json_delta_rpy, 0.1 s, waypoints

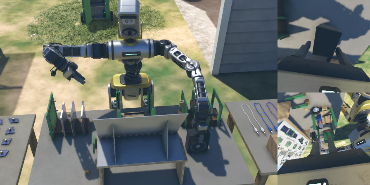R 419 -288 412, -5 64 -77, -100 -8 0, 24. L 601 341 116, -1 0 -100, 100 1 -1, 84. Base. Camera 1763 -106 1334, -79 7 -61, 9 100 0

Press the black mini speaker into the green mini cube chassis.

{"right": {"position": {"x": -0.2, "y": -0.2, "z": -0.1}, "rotation": {"roll": -0.5, "pitch": 0.3, "yaw": 0.1}}, "left": {"position": {"x": 1.8, "y": 0.9, "z": -3.9}, "rotation": {"roll": 0.0, "pitch": -0.1, "yaw": 0.0}}}
